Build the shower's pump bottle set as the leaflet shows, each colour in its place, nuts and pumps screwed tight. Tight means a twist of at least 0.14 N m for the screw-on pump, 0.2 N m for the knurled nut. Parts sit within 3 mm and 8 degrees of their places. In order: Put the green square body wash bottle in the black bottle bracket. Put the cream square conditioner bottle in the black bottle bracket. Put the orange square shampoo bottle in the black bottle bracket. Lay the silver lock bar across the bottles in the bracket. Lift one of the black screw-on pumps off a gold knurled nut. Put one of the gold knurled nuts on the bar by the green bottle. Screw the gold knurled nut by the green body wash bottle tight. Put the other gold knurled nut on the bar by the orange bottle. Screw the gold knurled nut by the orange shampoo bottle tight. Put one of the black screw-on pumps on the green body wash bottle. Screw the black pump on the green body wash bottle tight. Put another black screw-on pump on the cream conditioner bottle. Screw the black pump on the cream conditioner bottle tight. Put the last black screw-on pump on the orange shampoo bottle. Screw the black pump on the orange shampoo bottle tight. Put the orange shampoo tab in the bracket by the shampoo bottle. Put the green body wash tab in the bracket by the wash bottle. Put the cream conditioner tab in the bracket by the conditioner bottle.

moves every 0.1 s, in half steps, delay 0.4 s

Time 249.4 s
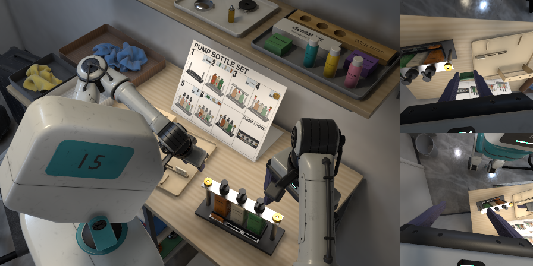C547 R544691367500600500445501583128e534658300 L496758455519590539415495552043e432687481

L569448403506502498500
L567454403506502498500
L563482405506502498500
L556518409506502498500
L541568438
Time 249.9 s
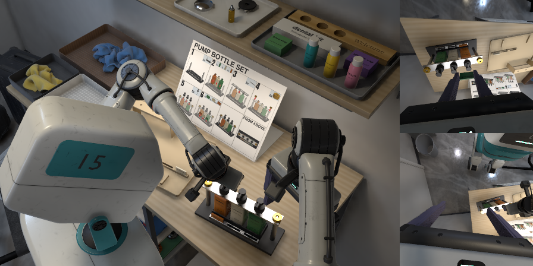C547 R544691367500600500445501583128e534658300 L517744429518588544415492552043e461676459

L525608471
L514628491
L506632496
L502628506
L501618518
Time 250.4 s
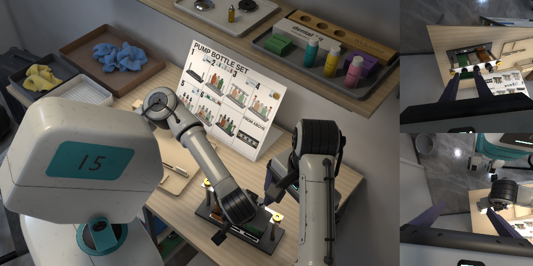C547 R544691367500600500445500583128e534658300 L529751409518586548415489552043e476678439

L508582532
L514546539
L511530525
L504526506
L500516500
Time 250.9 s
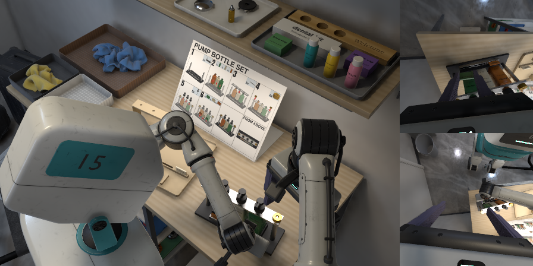C547 R544691367500600500445500583128e534658300 L531785411519586547415490552043e483696437

L500506502
L498502502
hold
L500500500
hold
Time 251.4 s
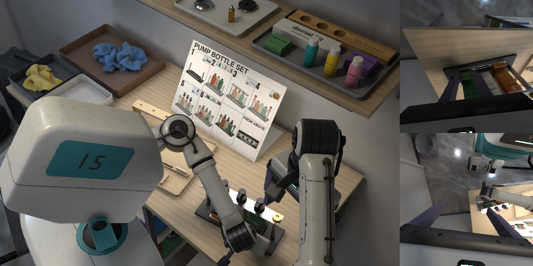C547 R544691367500600500445500583128e534658300 L533792415519586547415490552043e483702439

hold
L502506506
L503512512500498498500
L504514510
L502510502
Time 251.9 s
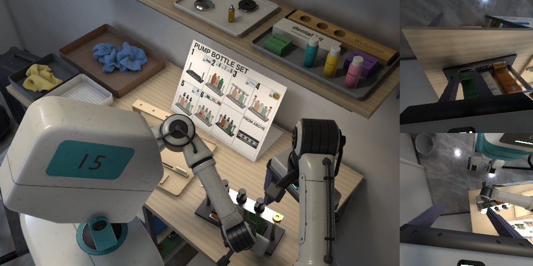C547 R544691367500600500445500583128e534658300 L533792415519586547415490552043e483702440

L500506498
L500504496
L500502494
L500502492498500500500
L500502494494500502500
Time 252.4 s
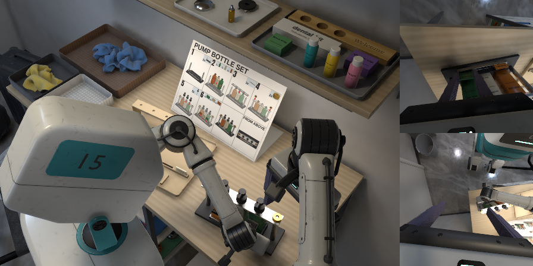C547 R544691367500600500445500583128e534658300 L533795417520586547415491551043e483703440

L500502494488502501500
L500504496482502501500
L500506498478502501500
L500508502478502499500e478500541
L500508504480500499500e478498537
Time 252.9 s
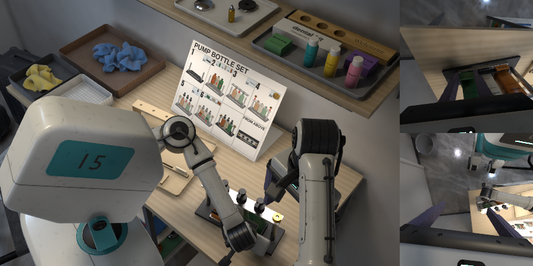C547 R544691367500600500445500583128e534658300 L534795416519587545415492552043e483704440

L500510504
L500512504
L500508502500500500500
hold
hold
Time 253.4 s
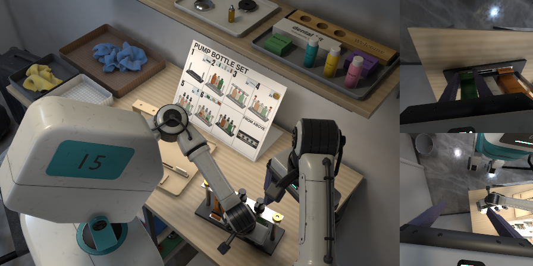C547 R544691367500600500445500583128e534658300 L534797417519594529415501553043e478704450

L500500502500500500514
L500500502500500500508
hold
hold
hold
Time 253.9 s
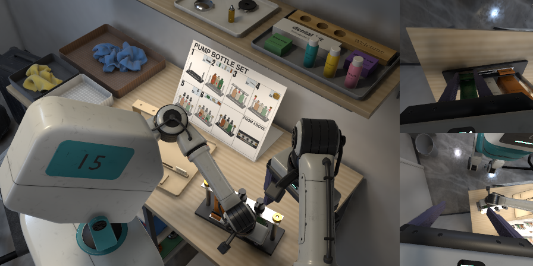C547 R544691367500600500445500583128e534658300 L533798418519594529415501553043e478704451

hold
hold
hold
L496458490
L491412482
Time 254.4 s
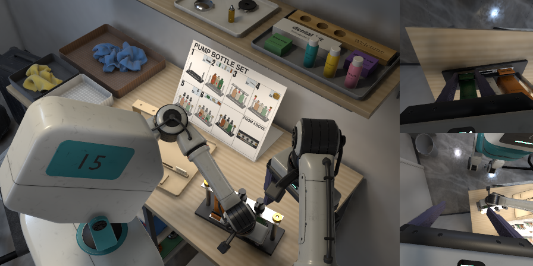C547 R544691367500600500445500583128e534658300 L533798418519594529415501553051e477704451

L493388488
L496380498
L490378510
L475388521
L453414554
